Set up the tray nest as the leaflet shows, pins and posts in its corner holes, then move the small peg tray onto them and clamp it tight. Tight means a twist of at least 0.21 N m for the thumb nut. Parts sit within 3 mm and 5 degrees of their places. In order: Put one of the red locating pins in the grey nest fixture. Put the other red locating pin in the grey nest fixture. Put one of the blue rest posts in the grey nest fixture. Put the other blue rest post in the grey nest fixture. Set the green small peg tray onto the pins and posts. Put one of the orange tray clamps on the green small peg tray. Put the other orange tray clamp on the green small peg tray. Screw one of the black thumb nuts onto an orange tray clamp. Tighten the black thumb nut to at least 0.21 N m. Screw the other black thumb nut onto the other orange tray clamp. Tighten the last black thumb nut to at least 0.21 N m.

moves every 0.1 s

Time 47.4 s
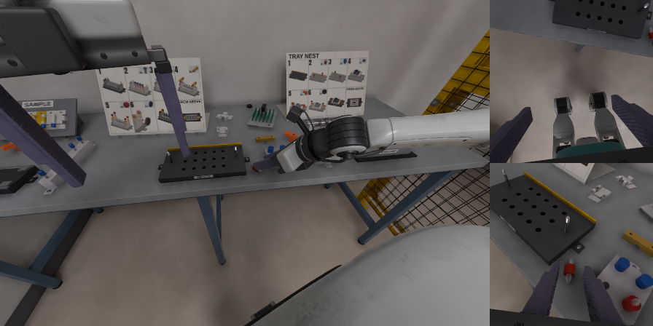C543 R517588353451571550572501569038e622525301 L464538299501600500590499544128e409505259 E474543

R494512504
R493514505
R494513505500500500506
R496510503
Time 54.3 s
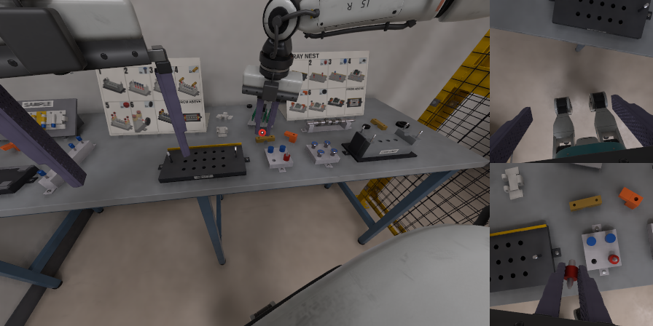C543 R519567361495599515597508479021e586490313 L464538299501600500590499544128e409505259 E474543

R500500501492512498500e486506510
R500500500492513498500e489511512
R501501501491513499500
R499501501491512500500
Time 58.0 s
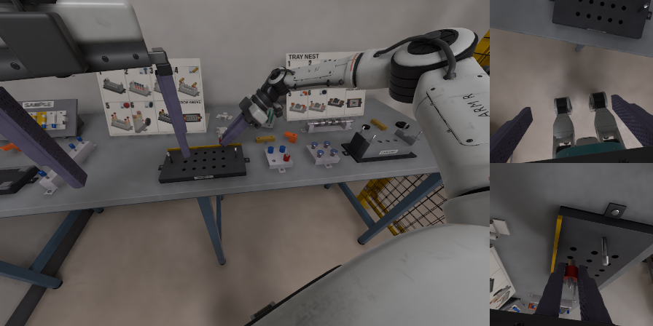C543 R483584372430570485520498402021e576514328 L464538299501600500590499544128e409506259 E474543

R500509501e493497500
R499508501
R499507500e494498500
R500507500
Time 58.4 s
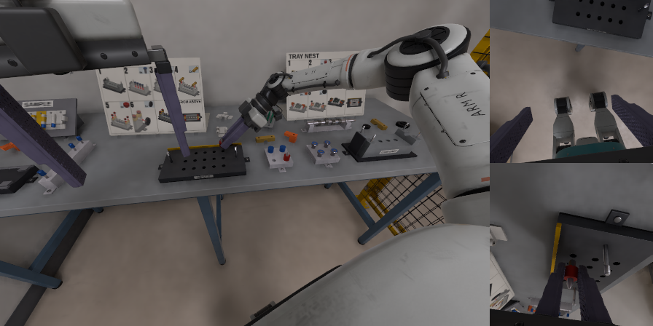C543 R483588372430570485520498402021e574513328 L464538299501600500590499544128e409505259 E474543

R500504500
R500502500
hold
hold
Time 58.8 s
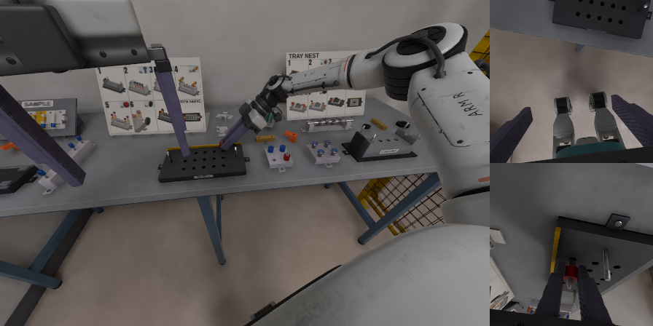C543 R483589372430570485520498402021e573513328 L464538299501600500590499544128e409505259 E474543

R500500499
R499501498
R500502499e498497500
R500503500
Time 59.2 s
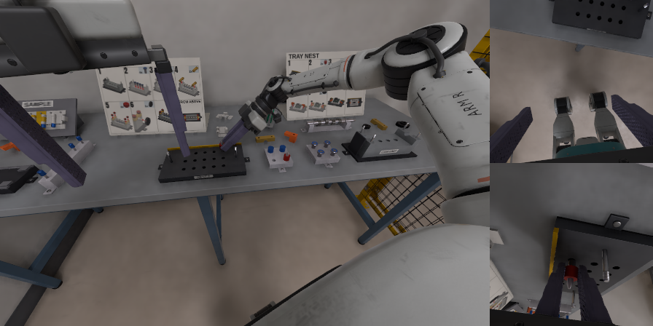C543 R483590371431570485520498402021e573513328 L464538299501600500590499544128e409506259 E474543

R500503500
R500503500
R501503499
R501503499e497498500
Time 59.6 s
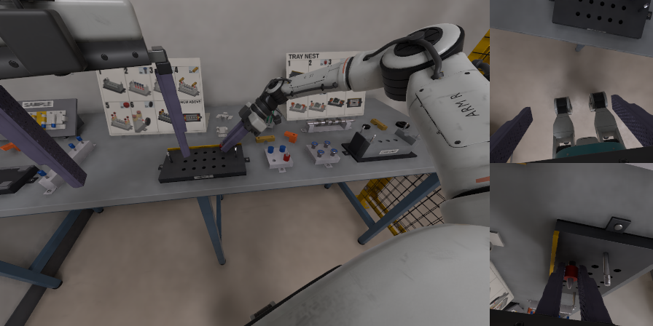C543 R483591372430570485519499402021e573513329 L464538299501600500590499544128e409506259 E474543

R500502499
hold
hold
R500501499
R500502499
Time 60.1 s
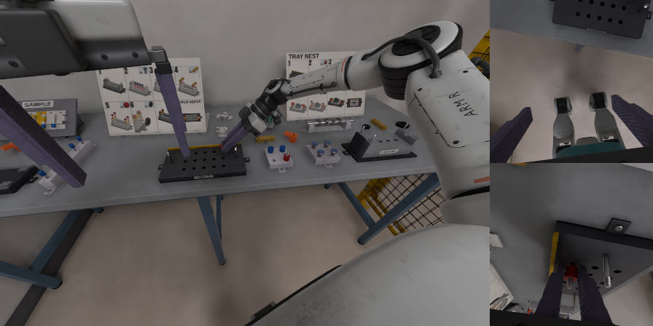C543 R483591372430570485520499402021e572513329 L464538299501600500590499544128e409506259 E474543

R500503499
R500503499
R500503499e496498500
R500502499
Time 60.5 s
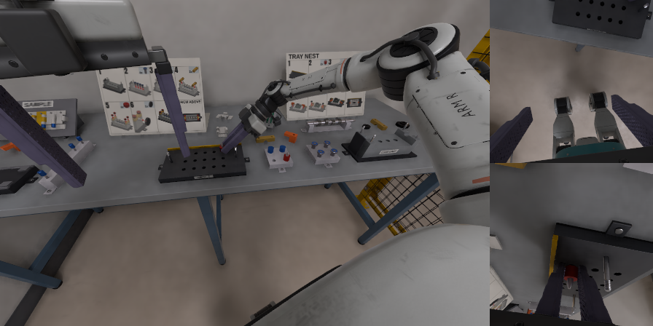C543 R483592372430570485520499402021e572513329 L464538299501600500590499544128e409506259 E474543

hold
hold
R500501499500500500515
R500500499500500500506
hold
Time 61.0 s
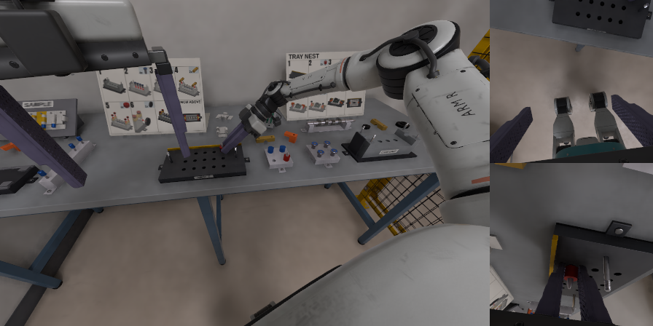C543 R483592371430570485520499402024e571513329 L464538299501600500590499544128e409506259 E474543

hold
hold
hold
hold
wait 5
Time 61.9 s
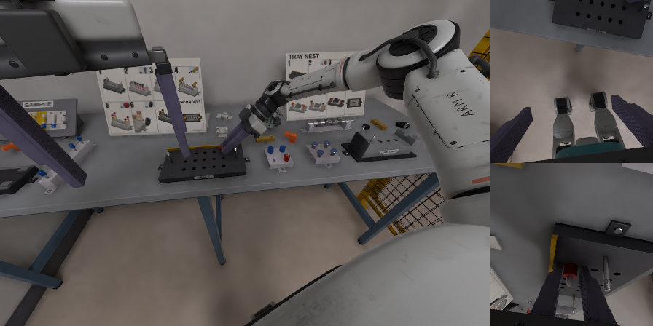C543 R483593371430570485520499402027e571513329 L464538299501600500590499544128e409506259 E474543

R499500501
hold
hold
hold
R500493500
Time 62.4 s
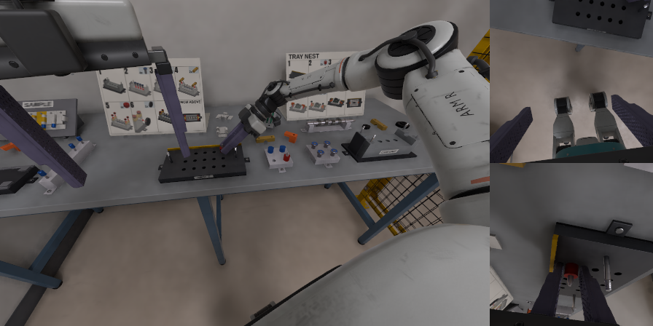C543 R483593372430570485520499402027e571513329 L464538299501600500590499544128e409506259 E474543

R500485500
R500482500
R501481500
R500474500
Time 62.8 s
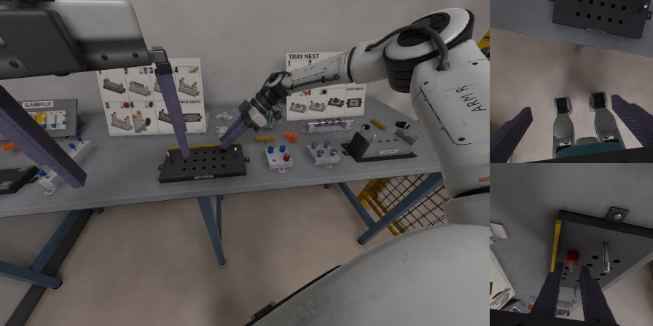C543 R483585372430570485520499402027e572509327 L464538299501600500590499544128e409506259 E474543

R500468500
R500478499
R500492500
hold
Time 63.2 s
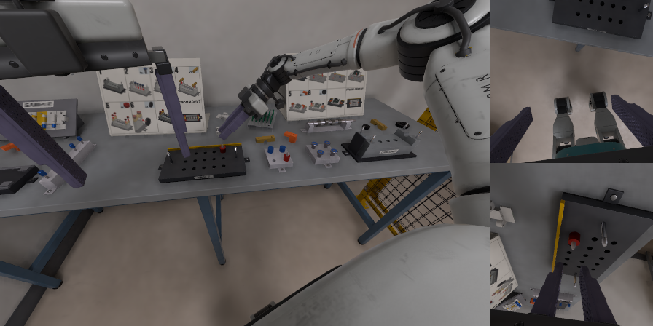C543 R483576372430570485520499402027e572505326 L464538299501600500590499544128e409506259 E474543

hold
R509500497503493497504
R518499495506487495500
R522498494507485495500
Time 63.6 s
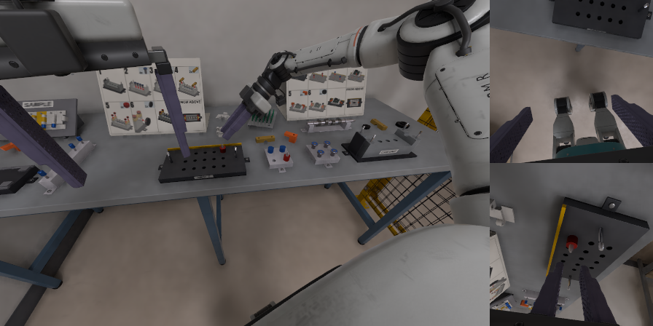C543 R487576371435573482529502404027e572504325 L464538299501600500590499544128e409506259 E474543

R522498494508484495500e505500499
R522498494508484494500
R522499494507485494500
R522498494507485494500
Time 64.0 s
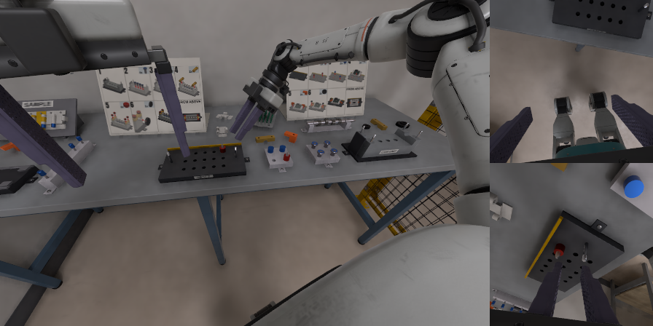C543 R497575368446581477551510414031e574503324 L464538299501600500590499544128e409505259 E474543

R522498494508484494500
R522498495508484494500
R522498495507485494500
R522498495507485494500e507497497
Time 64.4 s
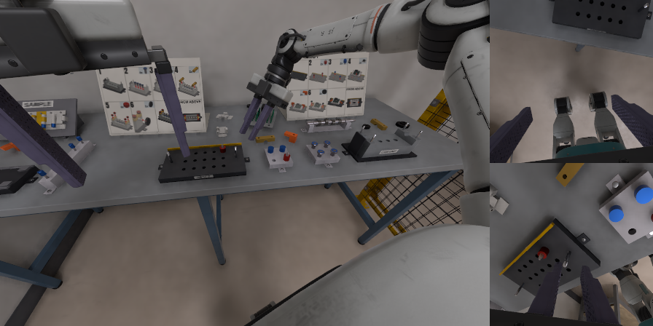C543 R507575366458588476570514430031e575499322 L464538299501600500590499544128e409505259 E474543

R522499495507484494500
R522498496508484495500e509497496
R522498496508485495500
R522498496507485494500
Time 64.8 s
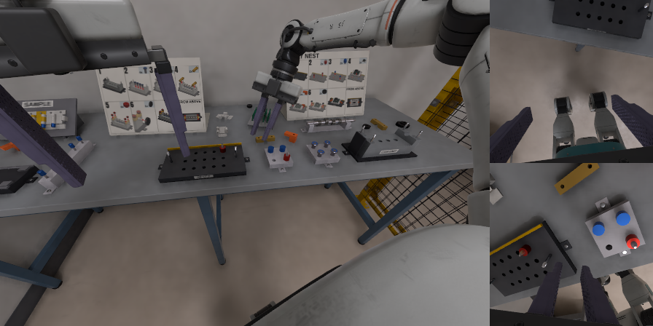C543 R517574365471593478585515450031e580498320 L464538299501600500590499544128e409505259 E474543

R522498496507484494500
R522497496508484494500
R522497496508485494500
R522497497507485494500
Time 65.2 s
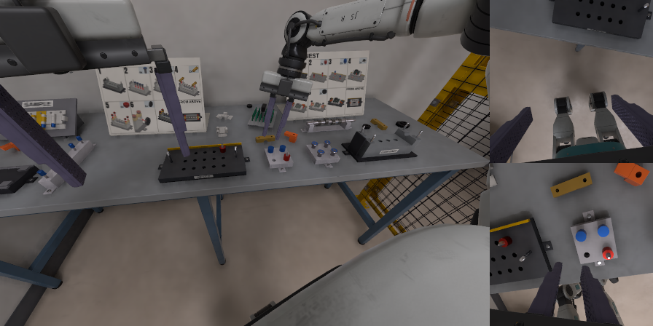C543 R527572364484597484596512474031e584494317 L464538299501600500590499544128e409505259 E474543

R522497497507485494500
R522497497507485494500
R522497497508485494500
R521497497508485494500
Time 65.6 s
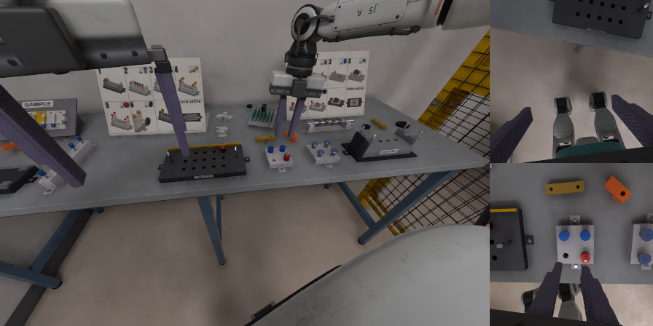C543 R537571363495600493600505497031e590492313 L464538299501600500590499544128e409505259 E474543

R520498497507486495500
R512499498504491497500
R504499500
hold
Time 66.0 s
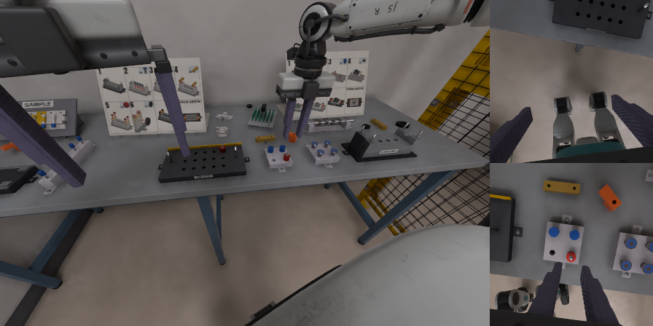C543 R542570363500600500599500511031e594491310 L464538299501600500590499544128e409505259 E474543

hold
R501500499
R503500498 B502500502
R505500497 L498500499 B503500506
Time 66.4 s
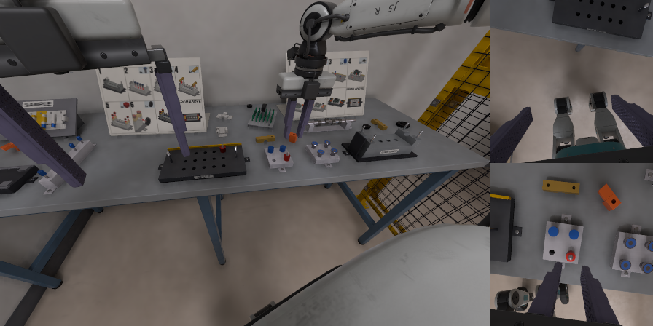C543 R543570362500600500599500511031e594491309 L464538299501600500590499544128e409505259 E474543

R506501495500501500500 L496500499500499500500 B505500510
R508500493500502499500 L496500497500498500500 B506500513
R512500491 L496500497 B508500516
R515500489499502500500 L496500498500499500500 B509500518
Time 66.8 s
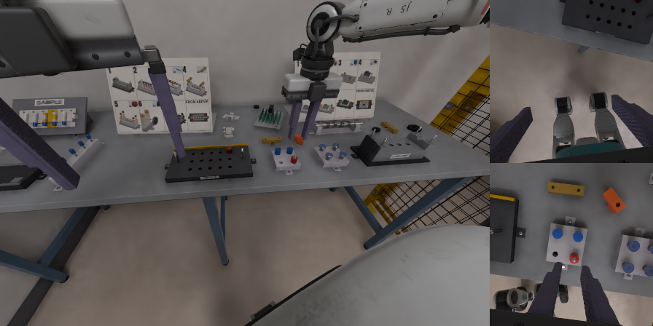C543 R547570359501600500600499509031e598491307 L462538298501600500589499546128e407506258 E474543

R518500488499503500500 L497500498500499500500 B510500520
R520500488500503500500 L498500498500499500500 B510500521
R521500486500504500500 L498500499500499500500 B510500521
R521500486500504500500 B509501520
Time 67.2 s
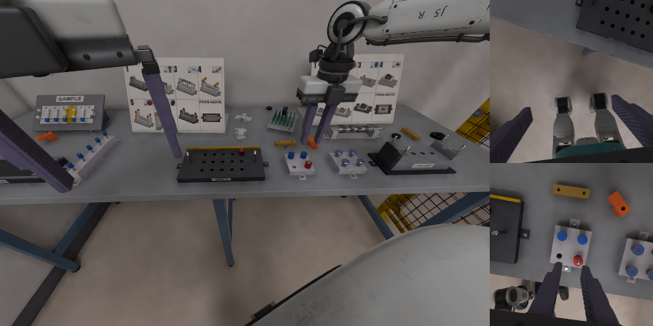C543 R555570354500600500600500504031e608494301 L461538297501600500588499547128e406506258 E474543

R521500486500504500500 B509501519
R520500487499503499500 L501500500 B508500516
R519500489499503499500 L503500501500501500500 B506500513
R517501491500503500500 L504500502 B504500510
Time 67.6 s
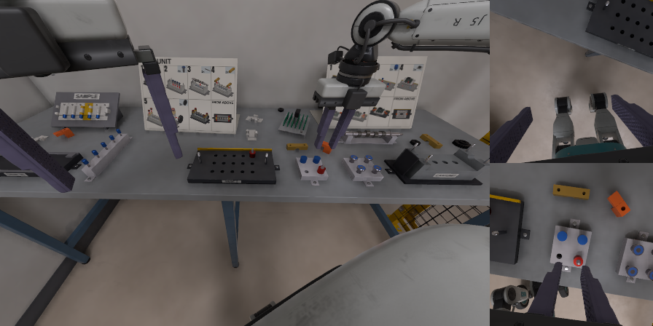C543 R564570348500600500600500499031e617500296 L462538298501600500588499547128e407506258 E474543

R513500492500503500500 L504500502500501500500 B503500506
R509500495 L504500503500502500500
R507500497499501499500 L504500503
R506500497500501500500 L504500502500501500500
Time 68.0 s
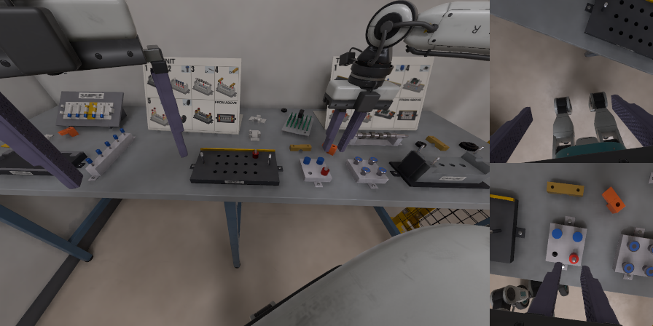C543 R568570346500600499600500496031e621504293 L463538299501600500589499545128e408506259 E474543

R504500498500501500500
R501500500
hold
R500500500
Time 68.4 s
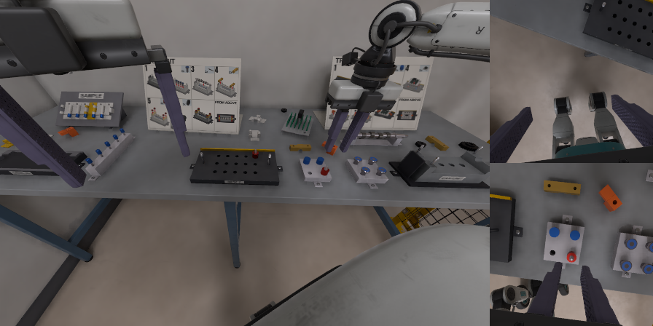C543 R569570345500600499600500495031e621504293 L464538299501600500590499544128e409506259 E474543

hold
hold
hold
R500517500
